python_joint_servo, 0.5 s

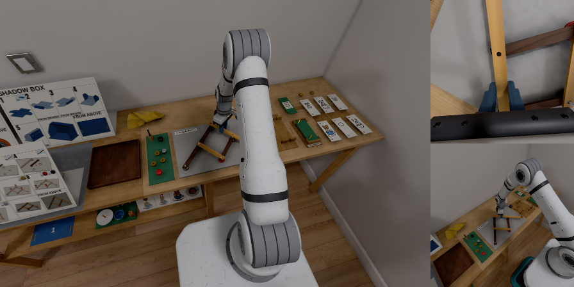R joints 6 51 97 0 33 133, 619 -64 59, 0 0 -100, -65 76 0, 19. Torso joints 580. Base. Head -14 53. Camera -4 132 803, 58 -14 -80, -24 -97 0
arm.servo_j([0.112, 0.882, 1.695, -0.004, 0.568, 2.320])
arm.gripper.move(0.019)
torso.move(0.580)
base.move(0.000, 0.000, 0.000)
head.move(-0.243, 0.925)

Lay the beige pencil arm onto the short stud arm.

arm.servo_j([0.112, 0.894, 1.694, -0.006, 0.557, 2.322])
arm.gripper.move(0.000)
